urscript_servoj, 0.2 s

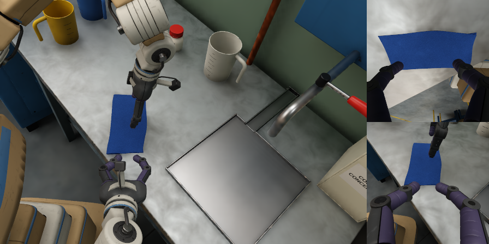R joints 68 4 -69 94 -51 -7 156, 326 176 873, -9 86 -50, 99 10 0, 24, tips 0 -21 146, 0 20 147. L joints -44 138 46 115 -69 33 -109, 319 328 868, -21 -2 -98, 11 -99 0, 79, tips 0 48 146, 0 -48 146. Torso joints 379. Camera 402 -98 1490, 7 54 -84, 99 5 12
servoj([1.1797, 0.0709, -1.2004, 1.6380, -0.8849, -0.1206, 2.7141]) # right
rq_move(206) # right
set_thumb([0.000, -0.021, 0.146]) # right
set_index([0.000, 0.020, 0.147]) # right
servoj([-0.7675, 2.4163, 0.8033, 2.0121, -1.2125, 0.5797, -1.9086]) # left
rq_move(94) # left
set_thumb([0.000, 0.048, 0.146]) # left
set_index([0.000, -0.048, 0.146]) # left
set_torso([0.379])

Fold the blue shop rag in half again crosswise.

servoj([1.1801, 0.0705, -1.2007, 1.6372, -0.8850, -0.1204, 2.7140]) # right
servoj([-0.7742, 2.4138, 0.8040, 2.0251, -1.2051, 0.5644, -1.8953]) # left
